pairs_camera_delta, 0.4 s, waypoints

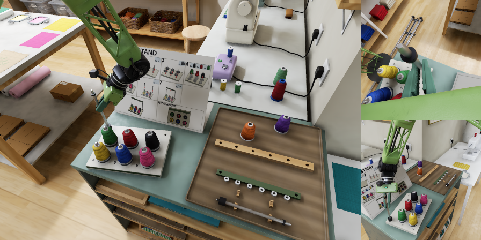R -311 -37 808, -64 64 42, -26 -70 67, 9. Camera 683, -6 -68 -73

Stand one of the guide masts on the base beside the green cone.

position x=-1 y=-1 z=+2 rotation rx=+0.4 ry=+9.5 rz=+10.1 grip=-9
